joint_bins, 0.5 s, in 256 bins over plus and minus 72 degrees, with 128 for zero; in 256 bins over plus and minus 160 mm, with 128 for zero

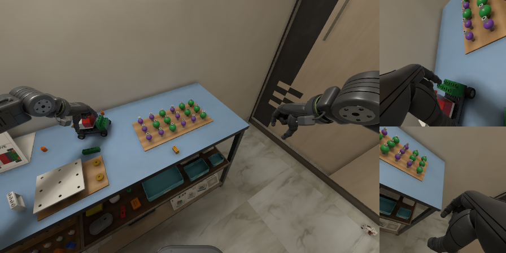R joints 88 81 -72 134 75 -74 44, 432 -270 205, 0 -1 -100, 99 17 -1, 26, tips 13 13 105, 13 66 105, 5 37 62, -8 33 56, -18 33 50. L joints 105 75 -113 96 81 -45 -2, 557 417 113, 8 21 -97, -92 39 1, 54, tips 12 6 104, 13 -84 105, 5 -37 62, -8 -34 55, -19 -33 49. Torso joints 635. Base. Head 0 46. Camera 133 0 526, 70 0 -72, 0 -100 0

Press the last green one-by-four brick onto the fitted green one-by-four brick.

128 128 128 128 128 128 128 81 128 128 128 128 128 128 128 128 128 128 128 128 128 128 128 121 135 134 122 171 118 65 171 128 128 128 128 128 128 128 128 128 128 128 128 128 128 128 128 128 128 128 128 128
